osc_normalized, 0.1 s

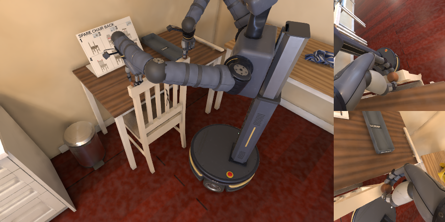R 394 -82 970, -5 19 -98, 25 -95 -20, 24, tips 16 26 125, 24 65 126, 7 65 126, -10 40 66, -21 39 59. L 556 261 971, 19 -4 -98, 96 -22 20, 24, tips 15 -27 125, 24 -66 126, 6 -65 126, -10 -41 66, -21 -39 60. Base. Camera 52 943 1641, 28 -61 -74, -92 -40 -2

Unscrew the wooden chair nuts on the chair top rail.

[-0.004, 0.001, -0.001, -0.003, 0.006, 0.079, 0.80, 0.001, 0.045, -0.007, 0.000, 0.000, 0.000, 0.003, -0.021, -0.006, 0.000, 0.005, -0.006, 0.000, 0.000, 0.000, -0.003, 0.001, -0.003, 0.001, 0.000, 0.079, 0.80, 0.005, -0.050, -0.015, -0.002, 0.017, -0.006, 0.000, 0.018, -0.005, 0.000, 0.000, -0.010, -0.001, 0.000, -0.009, 0.000, 0.000, 0.000]
